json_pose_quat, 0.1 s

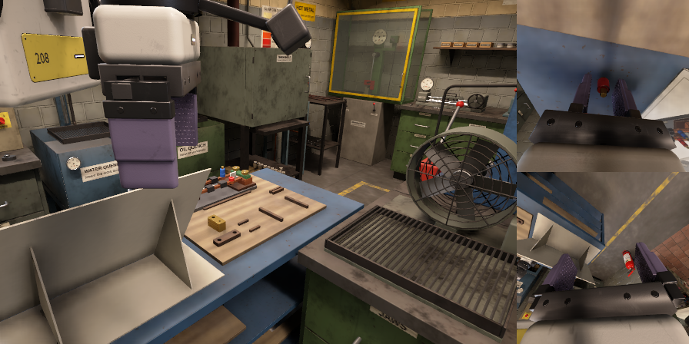R 347 -357 428, 0 0 -100, 0 -100 0, 94. L 137 190 28, 0 0 -100, 66 -75 0, 36. Base. Camera 411 -615 510, 5 93 -37, 100 -5 3
{"right": {"position": [0.347, -0.357, 0.428], "rotation": [0.001, 1.000, 0.000, 0.000], "gripper": 0.094}, "left": {"position": [0.137, 0.190, 0.028], "rotation": [0.000, -0.935, -0.354, 0.000], "gripper": 0.036}, "base": [0.000, 0.000, 0.000]}

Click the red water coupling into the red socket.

{"right": {"position": [0.347, -0.357, 0.429]}, "left": {"rotation": [0.000, -0.936, -0.353, 0.000], "gripper": 0.027}}
